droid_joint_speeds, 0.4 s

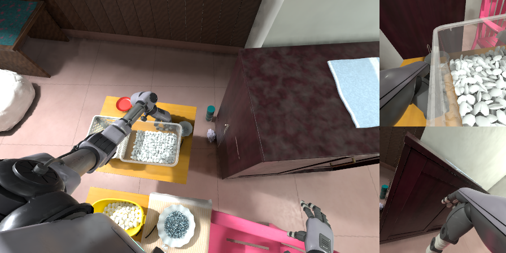R joints -30 25 132 13 -49 15, 373 -315 221, 23 7 -97, 97 9 24, 96, tips 15 -12 123, 26 105 124, 5 106 125, -16 106 122, -40 102 103. L joints 10 23 62 62 -76 -56, 378 350 0, -37 -20 -91, -71 69 13, 2, tips 15 -34 108, 22 -59 110, 5 -43 74, -11 -40 66, -27 -38 60. Torso joints 338. Base. Head 38 69. Camera 204 35 905, 29 22 -93, 62 -79 0

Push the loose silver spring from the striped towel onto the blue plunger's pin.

[0.00, 0.00, 0.00, 0.00, 0.00, 0.00, 0.00, 0.000, 0.000, 0.000, 0.000, 0.000, 0.000, 0.000, 0.000, 0.000, 0.000, 0.000, 0.000, 0.000, 0.000, 0.000, 0.02, -0.01, -0.04, 0.00, 0.01, -0.02, 0.98, 0.000, -0.006, 0.001, 0.000, 0.005, -0.001, 0.000, 0.000, 0.000, 0.000, 0.000, 0.000, 0.000, 0.000, 0.000, 0.000, 0.000, 0.000, 0.000, 0.00, 0.00]
